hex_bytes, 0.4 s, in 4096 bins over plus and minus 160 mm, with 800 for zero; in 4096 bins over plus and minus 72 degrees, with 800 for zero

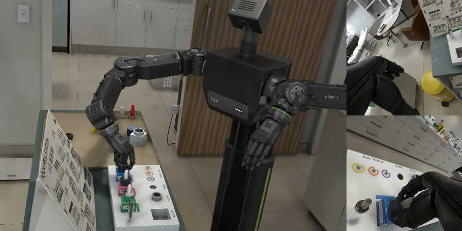R -90 743 1272, 0 100 0, 90 0 -44, 28, tips 12 18 105, 20 59 106, 5 59 106, -8 34 55, -18 33 50. L 290 547 1041, 0 100 0, 69 0 72, 81, tips 13 10 103, 18 -89 104, 3 -90 105, -11 -90 102, -24 -88 86. Base. Camera 836, 4 39 92, 99 -11 0

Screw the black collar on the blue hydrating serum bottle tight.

7F37FC80C8038049E2DCE81A8AE7B77F67AC7E37F87937D68007FE7D98077FF7EC8038017FF800800800000800800800800800800800800800800800800800800800800800800
